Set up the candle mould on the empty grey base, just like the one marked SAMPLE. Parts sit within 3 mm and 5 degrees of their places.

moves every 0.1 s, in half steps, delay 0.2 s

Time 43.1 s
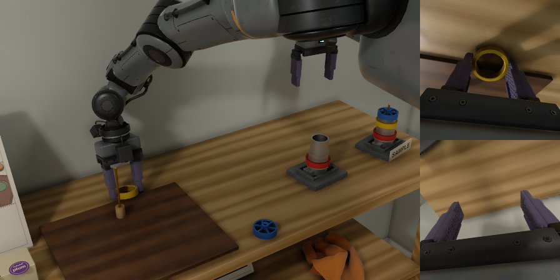C529 R569642590500600500409500459094e615603514 L452679515512597478586501551054e485572478

L497452501
L502458501
L503476499
hold
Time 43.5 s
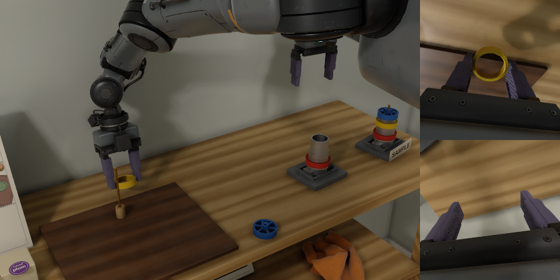C529 R569642590500600500409500459094e615603514 L451671515511597479586501551054e478564476

hold
hold
hold
hold
L501502498
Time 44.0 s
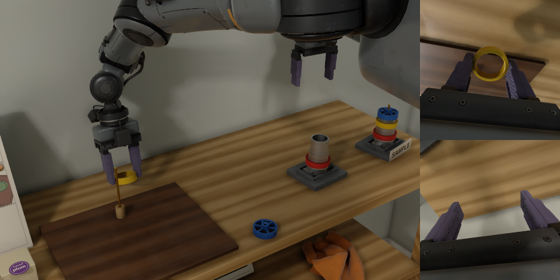C529 R569642590500600500409500459094e615603514 L452669515512597478586501551054e476561475

hold
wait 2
L526496506502500501500
L558490511
L582484516504500501500
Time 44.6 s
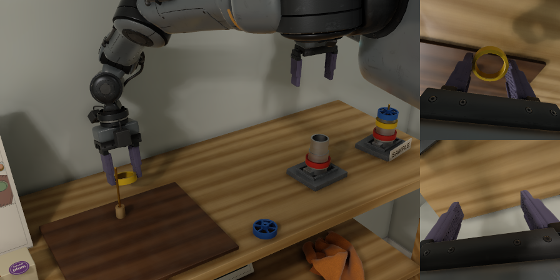C529 R569642590500600500409500459094e615603514 L452669514512597478586501551054e476561474

L597482520506500502500
L604482521507500503500
L607480522507500503500
L605480521506498502500
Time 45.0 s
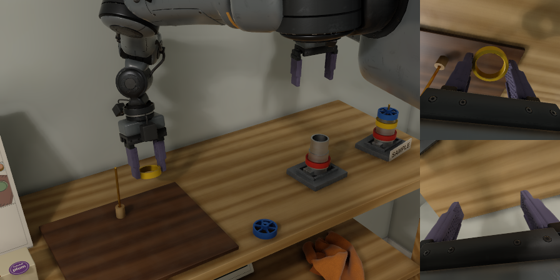C529 R569642590500600500409500459094e615603514 L468666517510598481586501551054e470556470

L605482521506500502500
L606484519506500502500
L606484519506500502500
L604482519505500504500
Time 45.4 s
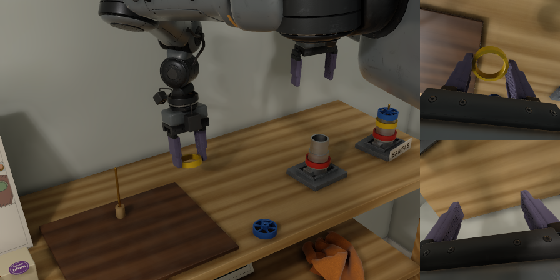C529 R569642590500600500409500459094e615603514 L492662522507599486586501551054e471554471

L605480521505500504500
L605482521506500502500
L605482521506500502500e549498540
L605482521507500503500e554496542
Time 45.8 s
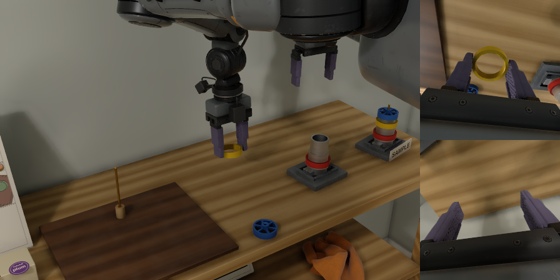C529 R569642590500600500409500459094e615603514 L516658526505599491586501552054e478555478

L605482521507500503500
L604482519505500504500
L604482521505500504500
L605484523507500503500
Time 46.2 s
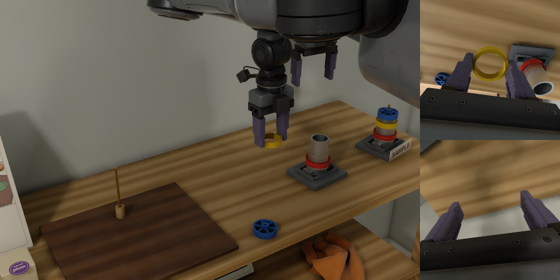C529 R569642590500600500409500459094e615603514 L539654531502600496586500552054e490555487

L598490518506500502500e583488536
L568506513504500501500e563486524
R500500500 L532520506504500501500e538498512
L510518502502500501500
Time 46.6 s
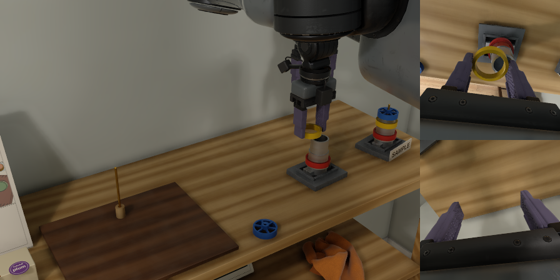C529 R569642590500600500409500459094e615603514 L562651535500600500586500552054e508554495

hold
hold
hold
L498502499
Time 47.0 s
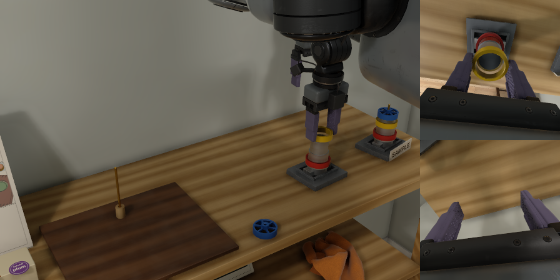C529 R569642590500600500409500459094e615603514 L567654536499600501586500552054e513554497

L498506499
L498506499
L498504499
L498506499
L500512500
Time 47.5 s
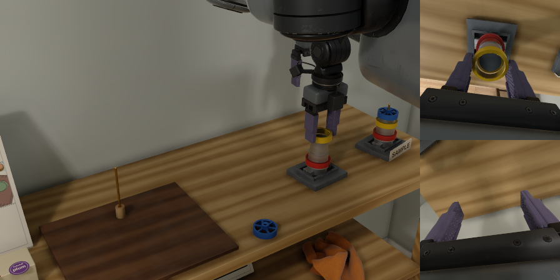C529 R569642590500600500409500459094e615603514 L566655536499600501586500552054e513555497

L500520500
L500528500
L500528500
L500526500
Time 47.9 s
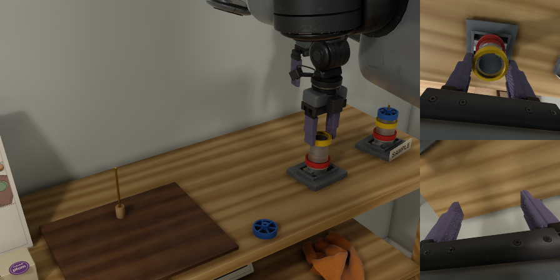C529 R569642590500600500409500459094e615603514 L566657536499600501586500552054e513556497

L500520500
L500512500
hold
hold
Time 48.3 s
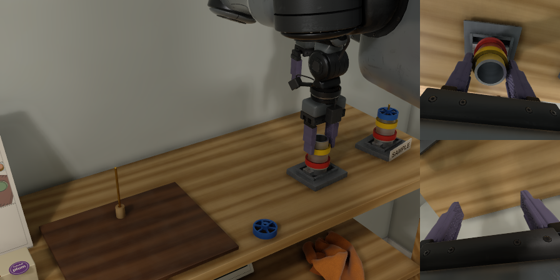C529 R569642590500600500409500459094e615603514 L566663536499600501586500552054e515560496

L500502500500500500515
hold
hold
hold
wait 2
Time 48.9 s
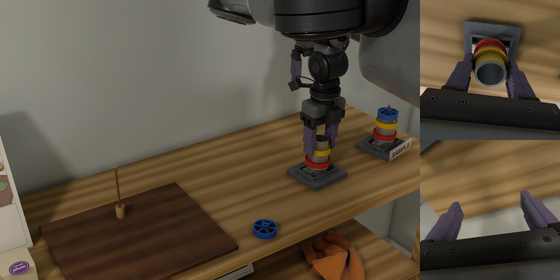C529 R569642590500600500409500459094e615603514 L566663536499600501586500552056e515560496

L500486500
L500458500
L495438492
L484432475
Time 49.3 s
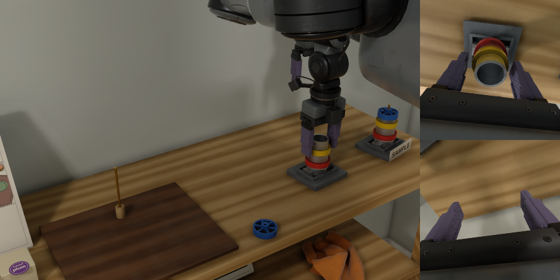C529 R569642590500600500409500459094e615603514 L566663536499600501586500552069e514559496

L469454452498500499503
L454494429
L445524415
L445534410
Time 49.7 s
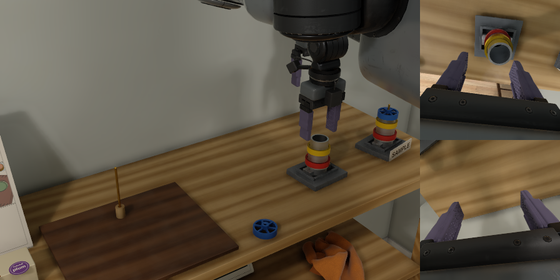C529 R569642590500600500409500459094e615603514 L563650530500600501586500552069e505552495

L446536413e434512460
L446538413
L445538415
L445538415
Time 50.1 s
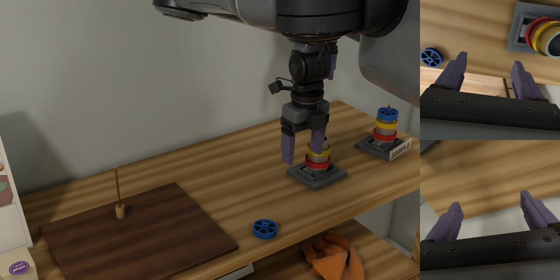C529 R569642590500600500409500459094e615603514 L550656511500600501586500552072e489555486

L447538415498500499500
L447540415
L455540427
L468538449
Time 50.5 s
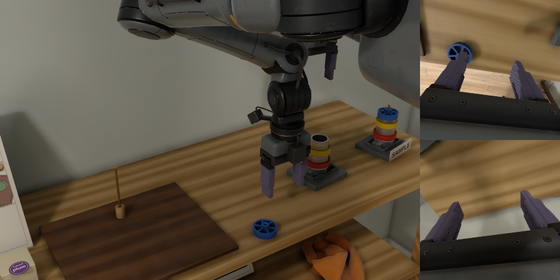C529 R569642590500600500409500459094e615603514 L538665492500600501586500552072e475560474

L483528472
hold
L498502499
hold
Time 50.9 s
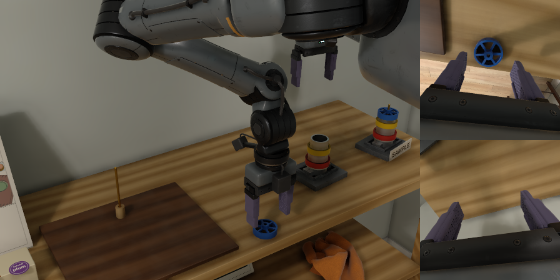C529 R569642590500600500409500459094e615603514 L531672481500600500586500552072e469564465

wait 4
L502498501
hold
hold
hold
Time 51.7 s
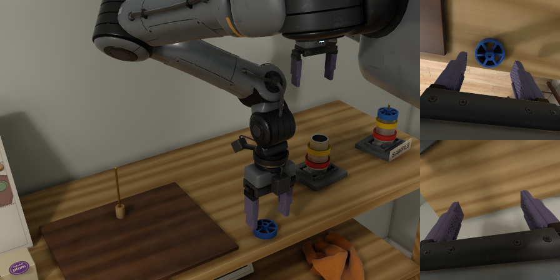C529 R569642590500600500409500459094e615603514 L530673480500600500586500552072e469564465

L493518502
L490536505e504512500
L493540502
L497532501
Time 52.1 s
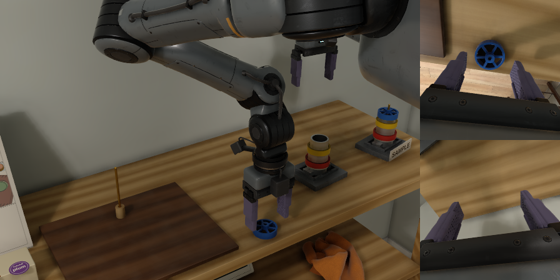C529 R569642590500600500409500459094e615603514 L530675481500600500586500552072e469565464

L500520500
L500506500
hold
L500500500500500500472
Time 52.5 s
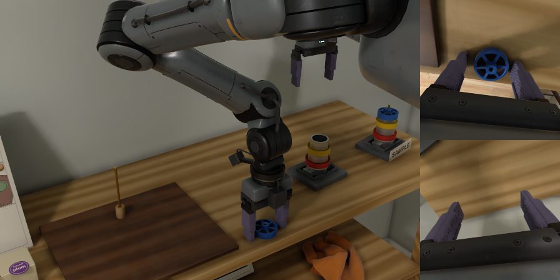C529 R569642590500600500409500459094e615603514 L529681481500600500586500552072e470568464

L500500500
hold
hold
hold
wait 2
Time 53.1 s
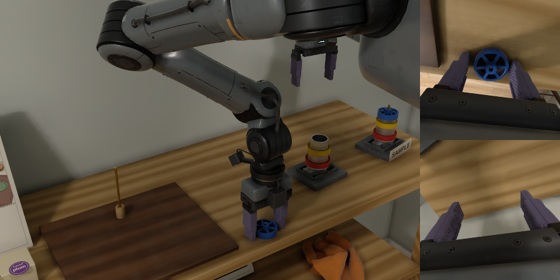C529 R569642590500600500409500459094e615603514 L529681481500600500586500552058e470568464

hold
L500496500
L500478500
L500460500
L500456500
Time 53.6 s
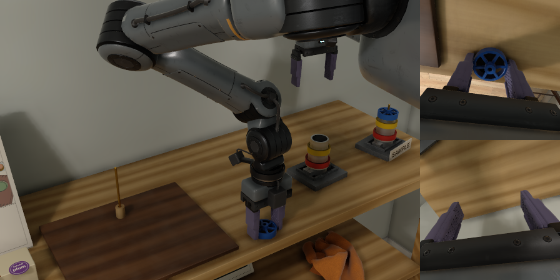C529 R569642590500600500409500459094e615603514 L529681481500600500586500552051e470568464

L500462500
L500478500
L500492500
hold
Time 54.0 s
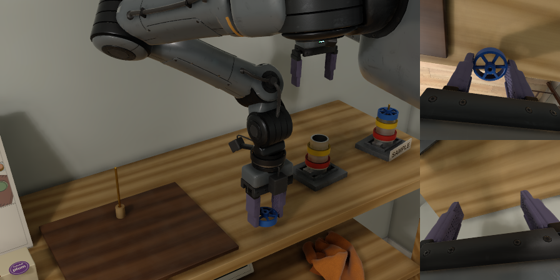C529 R569642590500600500409500459094e615603514 L529672481500600500586500552051e468563464

hold
L515492523500502500500
L531482548500504500500
L546474569500504500500
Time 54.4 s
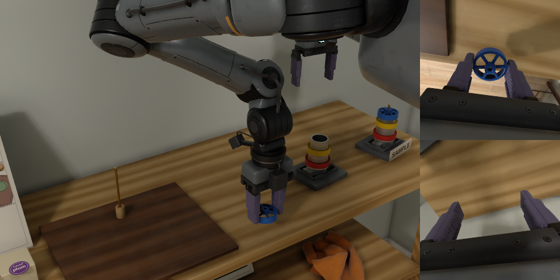C529 R569642590500600500409500459094e615603514 L529671481500600500586500552051e468563464

L553468580499506502500e558484567
L557466586499506502500e562480567
L559466587500506500500e562478560
L558466584502506501500
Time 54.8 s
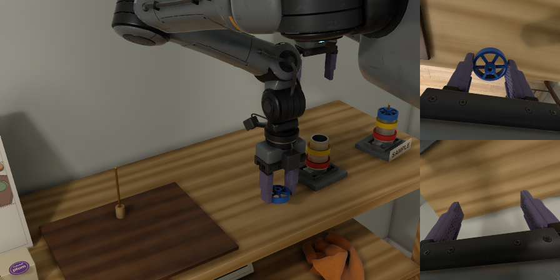C529 R569642590500600500409500459094e615603514 L538666495500600500587500548051e477560476

L557466586502506501500
L557466586500506500500
L556466588501506498500
L555468585503506499500
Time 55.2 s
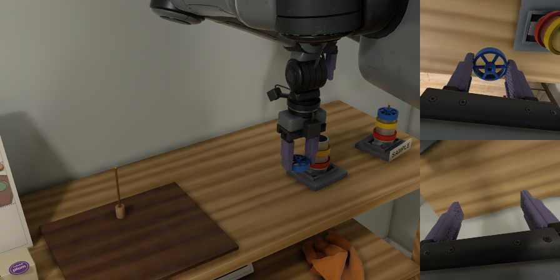C529 R569642590500600500409500459094e615603514 L551658514499600500590501544051e491556488

L553474580502504501500
L539496556502504501500
L520518527
L503518508
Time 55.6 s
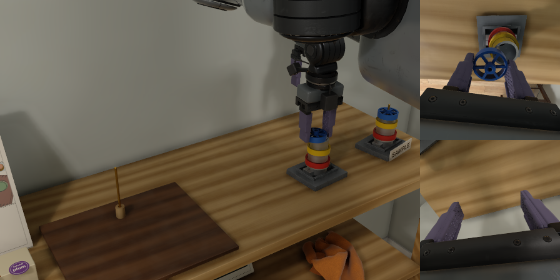C529 R569642590500600500409500459094e615603514 L564651532500600501591500541051e508553496

hold
hold
hold
hold
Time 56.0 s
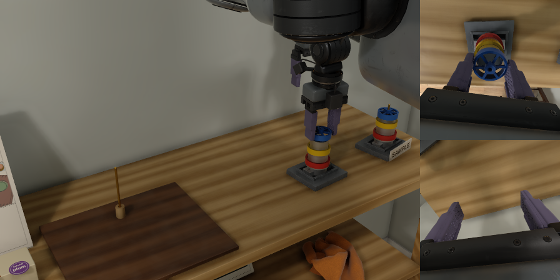C529 R569642590500600500409500459094e615603514 L566654536500600501592500540051e512554497

hold
L500506500498500499500
L500510500
L500512500
L500510500
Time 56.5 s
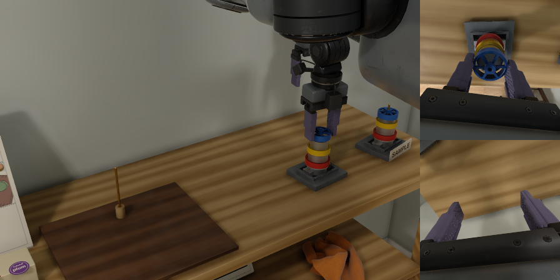C529 R569642590500600500409500459094e615603514 L566655536500600501592500540051e512554497

L500510500
L500510500
L500508500
L502504501
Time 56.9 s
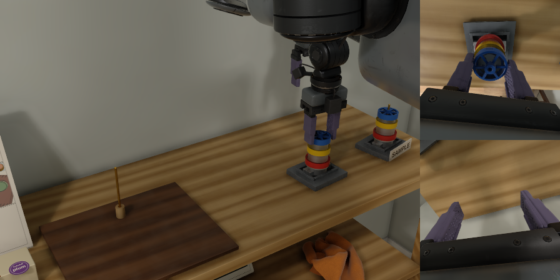C529 R569642590500600500409500459094e615603514 L566657536500600500592500540051e513556497

hold
hold
L500502500500500500515
hold
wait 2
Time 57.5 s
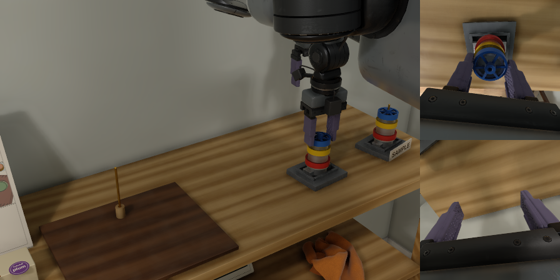C529 R569642590500600500409500459094e615603514 L566658536500600501592500540051e513557497

L500494500
L500472500
L493450497
L459452484e453462493
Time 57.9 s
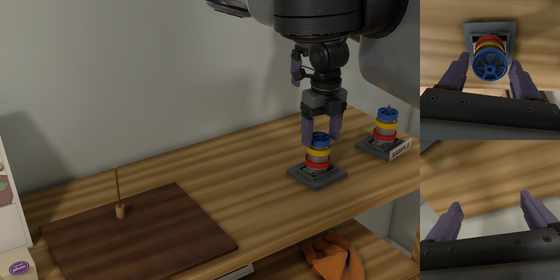C529 R569642590500600500409500459094e615603514 L566657536500600501592500539066e513556497

L425464471498500499460
L405478463498500499460
L401488462500500500460
L401494462500500500464
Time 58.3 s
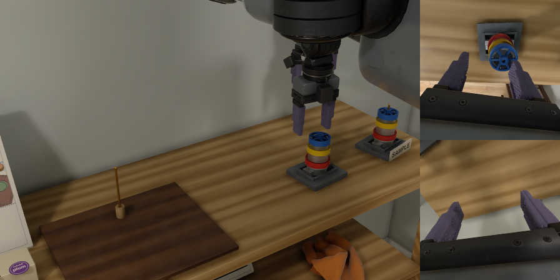C529 R569642590500600500409500459094e615603514 L558648533500600501592500540066e503549494

L401494462
L401494462
L401496462
L401496462e438482440
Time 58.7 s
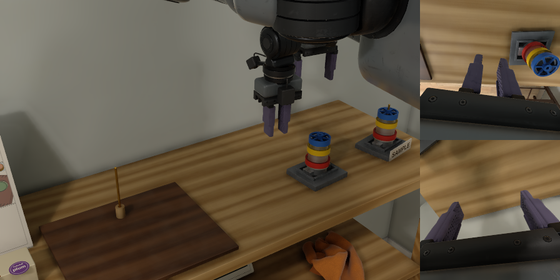C529 R569642590500600500409500459094e615603514 L535646525500600501592500540023e482546483

L401494462
L401494462
L401494462
L402494460
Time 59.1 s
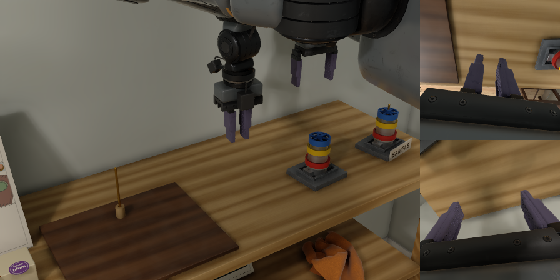C529 R569642590500600500409500459094e615603514 L513644516500600501592500540024e467543469

L401494462
L399494461e466486431
Re500498500 L399494461
L401496462
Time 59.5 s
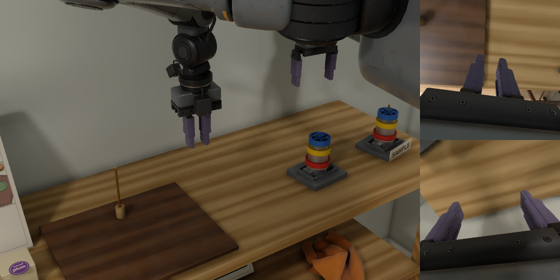C529 R569642590500600500409500459094e615603514 L491643508500600501592500539024e457541452

L404496461
L402494465e488490448
Re500498500 L404500465
Re499510502 L425510471e494500470
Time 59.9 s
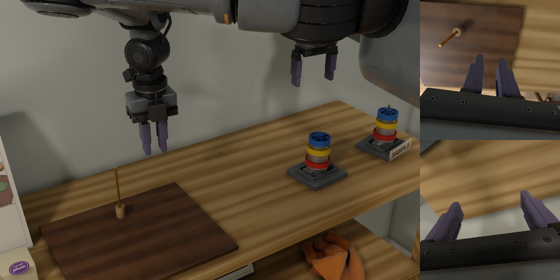C529 R569642590500600500409500459094e615603514 L469642499500600501592500539024e451539436

L453516478
L477506493499500502500
hold
L500502500
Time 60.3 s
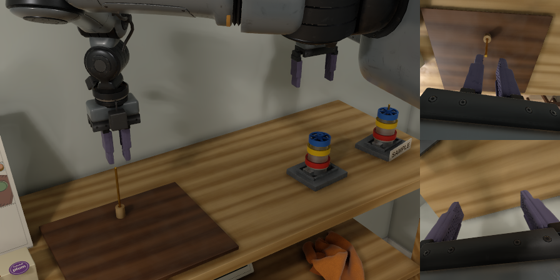C529 R569642590500600500409500459094e615603514 L452643493500600500592500539024e450539428

hold
L500502500
L500514500
L498528499
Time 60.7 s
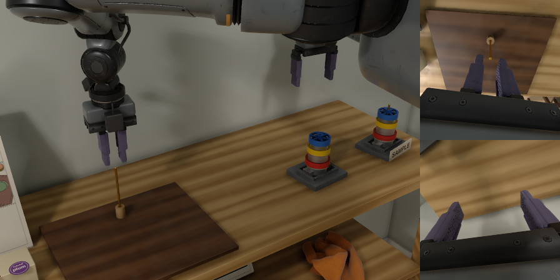C529 R569642590500600500409500459094e615603514 L451644493500600500592500540024e450539429

L498532499
L500528500
L500516500
hold
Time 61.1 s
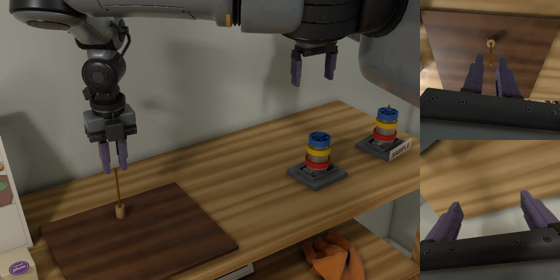C529 R569642590500600500409500459094e615603514 L451650493500600500592500540024e450541430

hold
L500500500500500500476
hold
hold
hold
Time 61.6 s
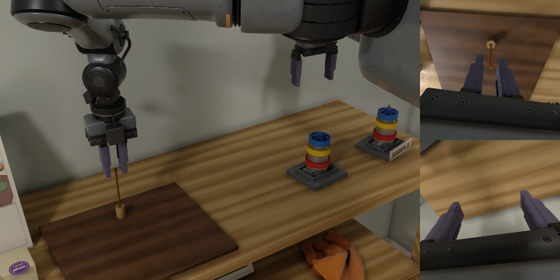C529 R569642590500600500409500459094e615603514 L451651493500600500592500540024e450542431

hold
hold
L500496500
L500476500
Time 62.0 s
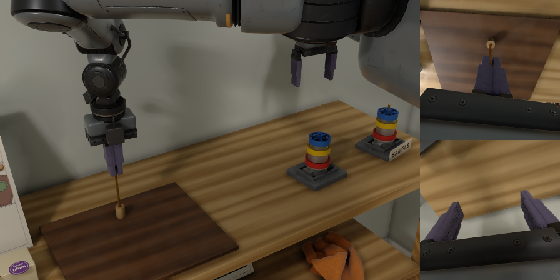C529 R569642590500600500409500459094e615603514 L451651493500600500592500540004e450542431

L500456500
L498452499
L500460500
L500476500
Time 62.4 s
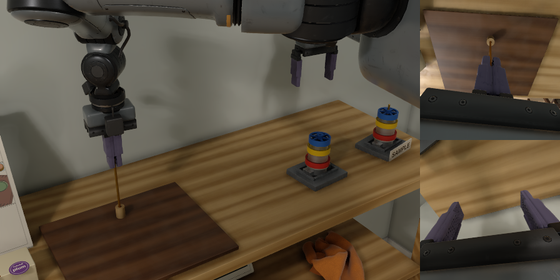C529 R569642590500600500409500459094e615603514 L451644493500600500592500540004e450540429

hold
L500500500
hold
L506500502
L524496509
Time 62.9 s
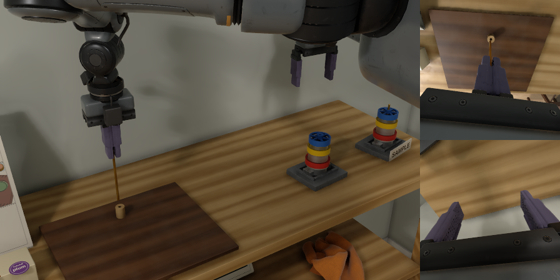C529 R569642590500600500409500459094e615603514 L451640493500600500592500540004e449538427

L549490519
L573486528e506488534
L589482536
L594480538
